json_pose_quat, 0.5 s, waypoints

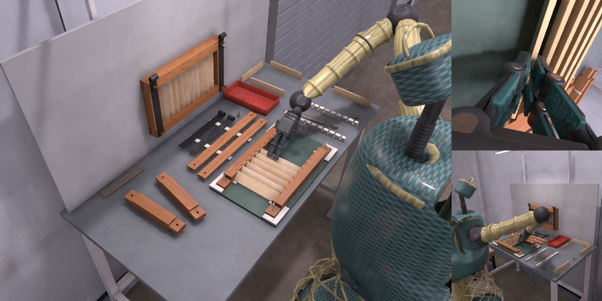R 528 -90 36, -4 71 -71, -5 71 71, 5. Base. Camera -73 884 1127, 48 -54 -69, -75 -66 0
{"arm": {"position": [0.528, -0.090, 0.036], "rotation": [0.011, 0.030, -0.923, -0.382], "gripper": 0.005}, "base": [0.000, 0.000, 0.000]}

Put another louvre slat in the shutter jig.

{"arm": {"position": [0.527, -0.089, 0.035], "rotation": [0.012, 0.029, -0.924, -0.382], "gripper": 0.020}}
